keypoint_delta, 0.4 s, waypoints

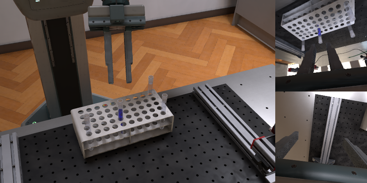R -308 347 329, 0 100 0, 93 0 37, 128. L -35 399 535, 7 73 -68, 99 0 10, 29. Camera 555, 1 63 77, 100 -2 0

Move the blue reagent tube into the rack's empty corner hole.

R500500500500500500500500500 L504573467498495494498495495
